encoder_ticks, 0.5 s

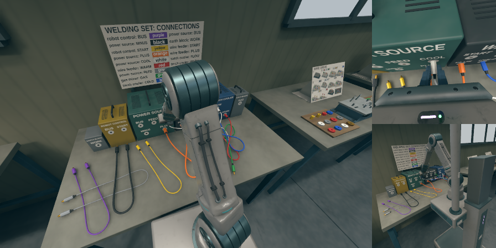R joints -18 23 -14 116 27 6 -21, 632 57 134, 59 3 -80, 4 -100 0, 15. Torso joints 513. Base. Camera 4 126 680, 71 -21 -67, -29 -96 0
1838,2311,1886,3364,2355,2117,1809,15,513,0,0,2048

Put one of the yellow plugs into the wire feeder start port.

1809,2299,1857,3372,2351,2124,1823,29,513,0,0,2048
